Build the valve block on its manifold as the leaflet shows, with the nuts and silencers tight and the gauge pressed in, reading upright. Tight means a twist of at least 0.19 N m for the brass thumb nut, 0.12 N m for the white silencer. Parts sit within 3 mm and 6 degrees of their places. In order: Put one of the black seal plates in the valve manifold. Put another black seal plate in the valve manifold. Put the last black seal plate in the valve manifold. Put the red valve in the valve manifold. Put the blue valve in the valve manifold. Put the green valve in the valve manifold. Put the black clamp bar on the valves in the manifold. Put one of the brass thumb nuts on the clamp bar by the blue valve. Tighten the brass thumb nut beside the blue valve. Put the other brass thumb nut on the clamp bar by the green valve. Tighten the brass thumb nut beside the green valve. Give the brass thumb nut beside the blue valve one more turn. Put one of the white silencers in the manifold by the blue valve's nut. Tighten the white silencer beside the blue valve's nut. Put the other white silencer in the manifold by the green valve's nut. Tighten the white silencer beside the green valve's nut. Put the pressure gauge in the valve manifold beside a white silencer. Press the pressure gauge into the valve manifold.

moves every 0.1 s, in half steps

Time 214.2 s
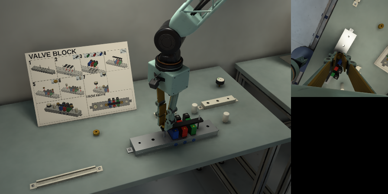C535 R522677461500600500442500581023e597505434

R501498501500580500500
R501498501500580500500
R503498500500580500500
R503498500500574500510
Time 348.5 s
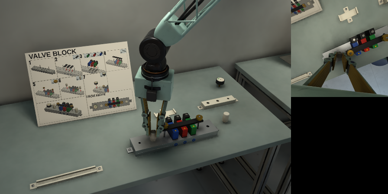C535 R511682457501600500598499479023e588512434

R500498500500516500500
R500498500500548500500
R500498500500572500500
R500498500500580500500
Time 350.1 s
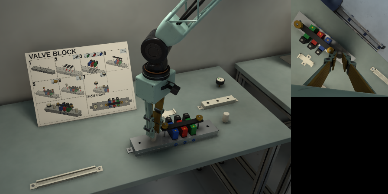C535 R511683457499600500437500422028e588511434

R500498500500500500500
hold
hold
hold
hold
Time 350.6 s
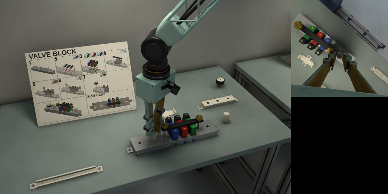C535 R511682457499600500437500423029e588511434

R500500500500466500500
R500500500500432500500
R500500500500420500500
R500502500500418500500
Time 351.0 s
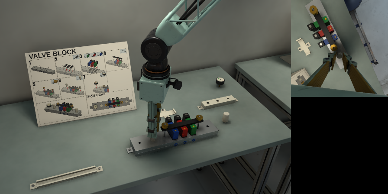C535 R511682457499600500481499402029e588511434

R500502500500418500500
R500500500501420499500
R500498500501420499500
R500500500500420500500
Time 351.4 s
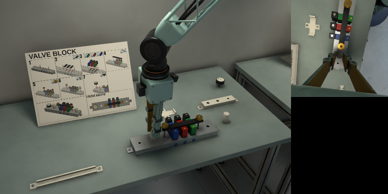C535 R511682457500600500542500409029e588512434

R500500500500420500500
R500500500500420500500
R500500500500420500500
R500502500500422500500
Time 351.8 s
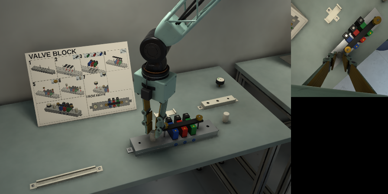C535 R511682457500600500583500444029e588512434

R500500500500424500500
R500500500500448500500
R500500500500480500500
hold
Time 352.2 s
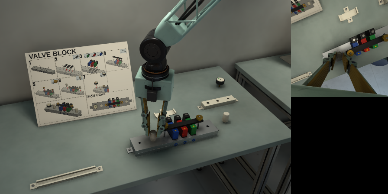C535 R511683457500600500598500479029e588512434

R500500500500500500471
hold
hold
hold
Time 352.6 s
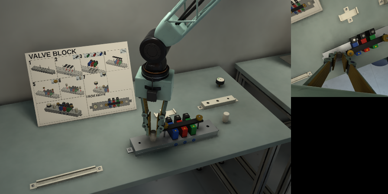C535 R511683457500600500598500479024e588512434

R500500500500504500500
R500500500500528500500
R500500500500560500500
R500500500500578500500
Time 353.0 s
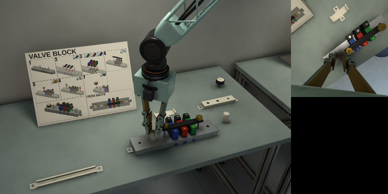C535 R511683457500600500587500450023e588512434

R500500500500580500500
R501500499500580500500
R501500499500580500500
R501500499500580500500
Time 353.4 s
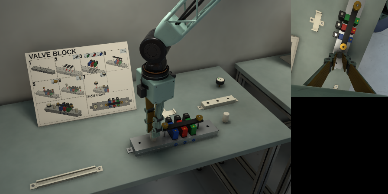C535 R511683457500600500543500410024e588512434

R503500500500582500500
R503500500500584500500
R500500500500582500500
R499500499500582500500
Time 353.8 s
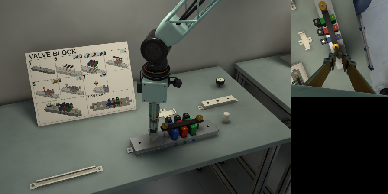C535 R511683457500600500490500400024e588512434

R499500499500582500500
R500500500497580500500
R501500499497560500500
R501500499500528500500
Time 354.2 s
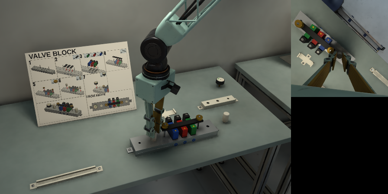C535 R511683457500600500438500422024e588512434

R500500500
R500500500500502500500
R500500500499502499510
R500500500500502500505
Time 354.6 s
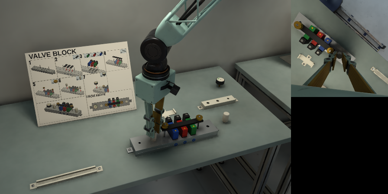C535 R511683457500600500437500422023e588512434

hold
hold
hold
hold
R500494500
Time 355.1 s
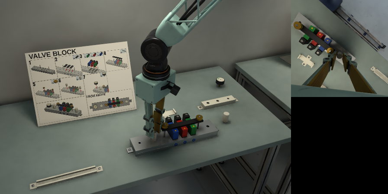C535 R511683457500600500437500423029e588511433

R500484500
R500464500
R501446501500498500516
R507428504501494504500
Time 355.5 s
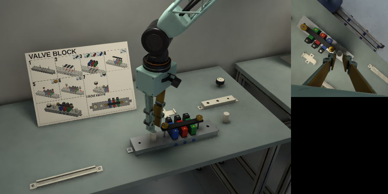C535 R511673457499600500437500422029e593508432

R517424508503488508500
R531444514506482514500
R540474520510476518500
R544492521511472520500
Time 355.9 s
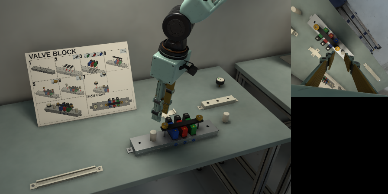C535 R518663461486599505451497413045e608498430

R545498520513472521500
R547502521516474518500
R545502520517474517500
R545502520518474515500
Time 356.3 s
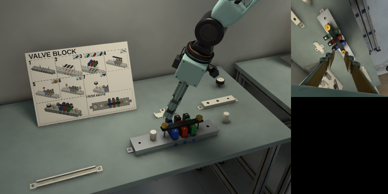C535 R527664465472595510468501405045e621492429

R550502524521472513500
R550502524521472510500
R552502524521472507500
R552502524520474503500
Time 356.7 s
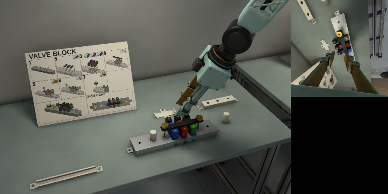C535 R539664470459589519490516402045e629489428

R552502527520474500500
R554504534518474496500
R558502532520472491500
R560502534518472487500
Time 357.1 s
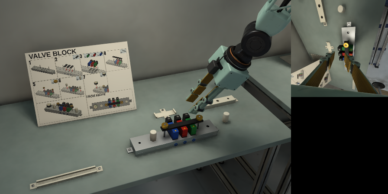C535 R549665474457587522509528405045e635487430

R560504534517472483500
R558504532514472480500
R558502532511474477500
R555502532507474476500
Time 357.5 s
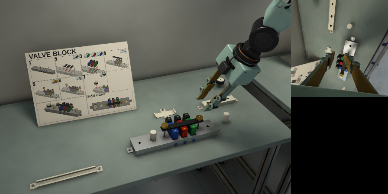C535 R562666480464591522537536414045e640486431

R554500531503476475500
R551498531500476475500
R550500527497474475500
R548504525496474473500
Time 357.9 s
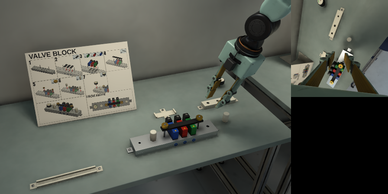C535 R573666486477596516559527424045e643485434

R550504524493474473500
R547506521490476473500
R544510521489476475500
R540518517489476477500
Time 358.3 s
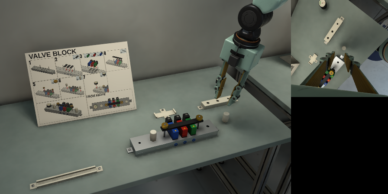C535 R583668490491599506576511436045e642487440

R535530515489480480500
R524536513493486484500
R514536506496492490500
R506526500
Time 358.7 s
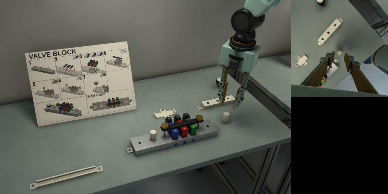C535 R588674492499600499583501444045e636491449

R500516500
R499506499
hold
hold
hold
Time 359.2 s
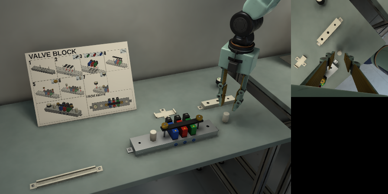C535 R588677492500600500583500444045e634492450

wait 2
R500504500
R500510500
R500520500
R500526500
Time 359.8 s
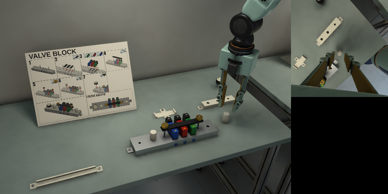C535 R588679492500600500583500444045e632493451

R499532501
R500534500
R500530500
R500522500
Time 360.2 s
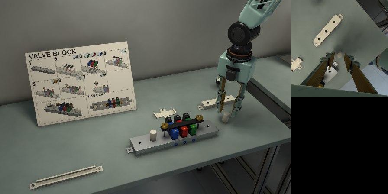C535 R588686492500600500583500444045e627496456

R500512500
R500506500
R500502500
R500502500500500500460
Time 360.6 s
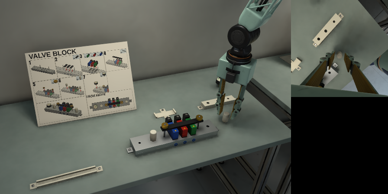C535 R588688492500600500583500444045e626497457

R500500500500500500460
R500498500500500500460
R500500500500500500468
hold
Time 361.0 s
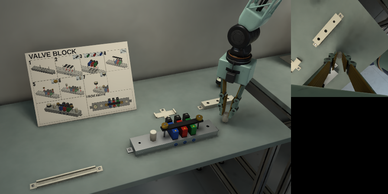C535 R588688492500600500583500444024e626497457

hold
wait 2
R500494500
R499486499
R493468496500496500500
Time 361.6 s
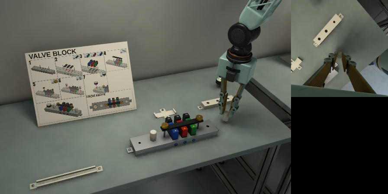C535 R588686492500600500583500444023e627497456

R484456490500492500500
R467452476500482500500
R448460462499474499500
R438470455499468499500
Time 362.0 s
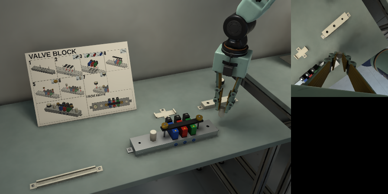C535 R579676486501600501590500457023e630493447

R436480456497466500500
R442494459496470501500
R450506465497476503500
R469520478497486503500
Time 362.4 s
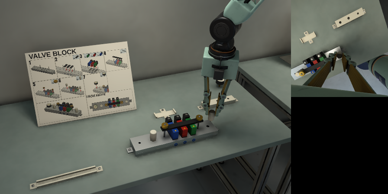C535 R568675478502600501597499477023e624493442

R484524487497492503500
R494518497
R500510500
hold
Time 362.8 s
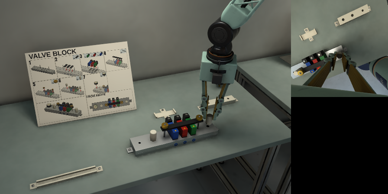C535 R567679477500600500598499479023e621495443

hold
hold
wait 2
R500502500
R500504500
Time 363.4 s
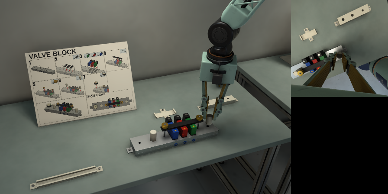C535 R567679477500600500598499479023e621495443

R500508500
R499510499
R499510499
R500508500
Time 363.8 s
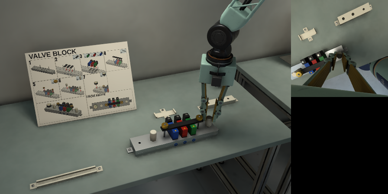C535 R566681477501600500598499479023e619496444

R501506501
R501506501
R500504500500500500500
hold
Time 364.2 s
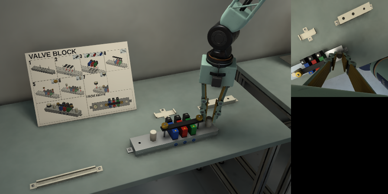C535 R566681477500600500598500479023e619496444

hold
R501504501500534500500
R501504501500570500500
R501504501500582500500
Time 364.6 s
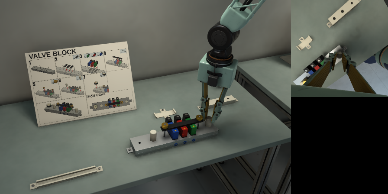C535 R566681477500600500589500455023e619496445

R500504500500580500500
R500504500500580500500
R500504500500582500500
R501504501500582500500
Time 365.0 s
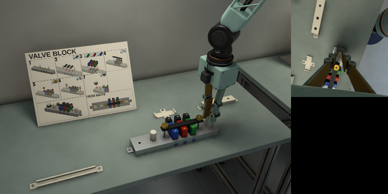C535 R566681477500600500540500408023e619496444

R500504500500580500500
R501504499500582500500
R500504500500582500500
R500502500500582500500
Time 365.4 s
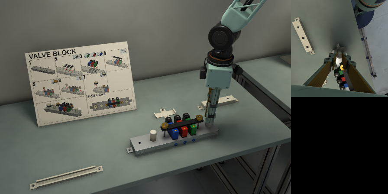C535 R567681477499600500486500401023e619496444

R500502500500580500500
R501502499500578500510
R501502499500554500505
hold
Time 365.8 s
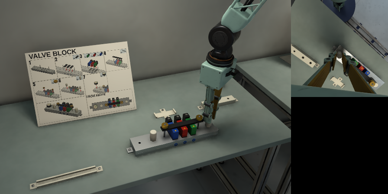C535 R567681477499600500437500422023e619496444

hold
hold
R500502500499500499500
R499502501500498500500
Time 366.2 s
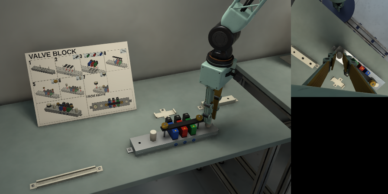C535 R567682477500600500437500422029e619496444

R500500500500472500500
R501500499500440500500
R499500501500424500500
R499500501500420500500
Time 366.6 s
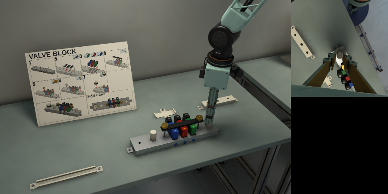C535 R567682477500600500470500405029e619496445

R500500500500418500500
R500500500500418500500
R500500500500420500500
R500500500500420500500
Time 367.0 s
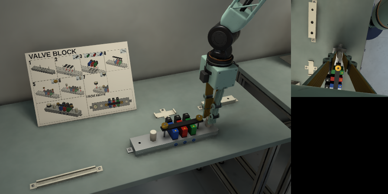C535 R567682477500600500531500405029e619496445

R500500500500420500500
R500500500500420500500
R500500500500420500500
R500500500500420500500
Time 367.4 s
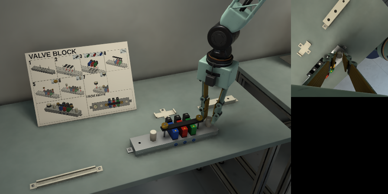C535 R566682477500600499585500447029e619496445

R500500500500422500500
R500500500500442500500
R500500500500474500500
hold
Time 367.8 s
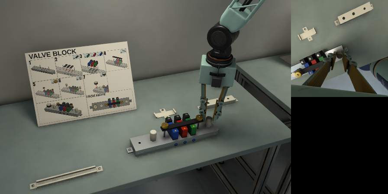C535 R566682477500600499598500480029e619497445

R500500500500502500471
hold
hold
hold
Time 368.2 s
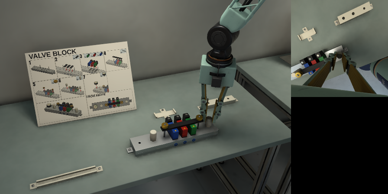C535 R566682477500600499598500479023e618497445

hold
R500500500500522500500
R500500500500554500500
R500500500500574500500
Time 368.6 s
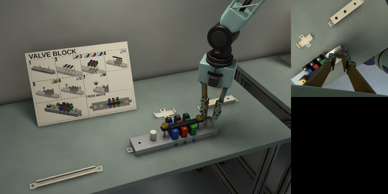C535 R566682477500600499588500453023e619497445

R500500500500580500500
R500500500500580500500
R500500500500580500500
R500500500500580500500
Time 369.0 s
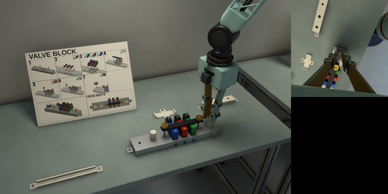C535 R566682477500600500545500411023e619496445

R500500500500580500500
R500498500500580500500
R500498500500580500500
R500498500500580500500
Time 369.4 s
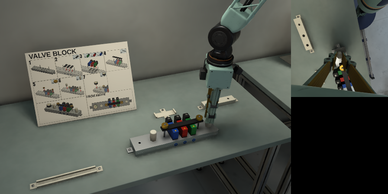C535 R566682477499600500485500401023e619496445

R500498500500580500500
R500498500500580500500
R500498500500564500510
R500498500500532500505
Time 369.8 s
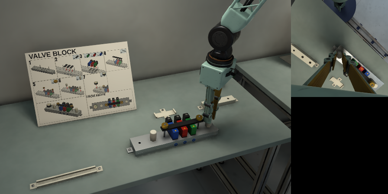C535 R566682477499600500437500422028e619496444

hold
hold
hold
hold
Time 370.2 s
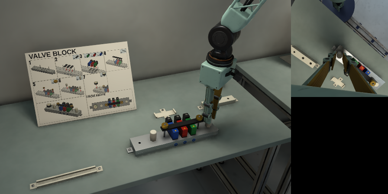C535 R566682477499600500437500423029e619496444

R500500500500484500500
R500500500500452500500
R500500500500428500500
R500500500500420500500
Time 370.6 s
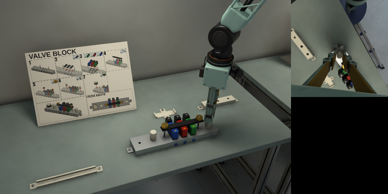C535 R566682477499600500472500404029e619496444

R500500500500420500500
R500500500500420500500
R500502500500420500500
R500502500500420500500
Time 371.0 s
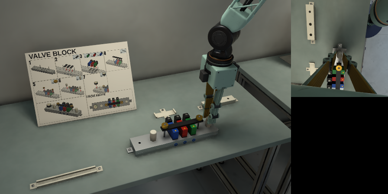C535 R566682477500600499533500405029e619496445

R500500500500420500500
R500498500500420500500
R500500500500420500500
R500500500500420500500
